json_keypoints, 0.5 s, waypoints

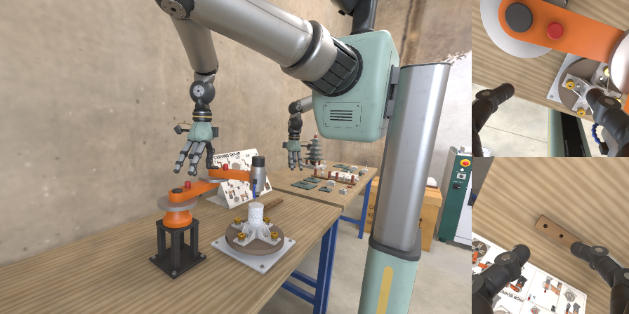R 392 -330 221, 0 0 -100, -63 77 1, 40, tips 0 -30 145, 23 101 130, 0 28 146, -23 102 129. L 397 325 322, 0 0 -100, 31 -95 0, 72, tips 0 46 145, 23 -103 129, 0 -44 147, -23 -103 129. Base. Camera -125 801 496, 62 -76 -19, -77 -63 4
{"right": {"points": [392.8, -330.1, 340.7, 411.2, -352.7, 220.5, 373.3, -306.6, 220.9], "thumb": [0.0, -29.7, 145.1], "index": [23.0, 101.2, 130.4], "middle": [0.0, 27.7, 146.4], "ring": [-23.0, 102.3, 129.5]}, "left": {"points": [397.6, 325.6, 441.5, 411.9, 281.7, 321.6, 382.8, 369.2, 321.5], "thumb": [0.0, 45.9, 145.3], "index": [23.0, -102.9, 128.7], "middle": [0.0, -44.0, 146.9], "ring": [-23.0, -103.1, 128.6]}, "base": [0.0, 0.0, 0.000]}

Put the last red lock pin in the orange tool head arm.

{"done": true}
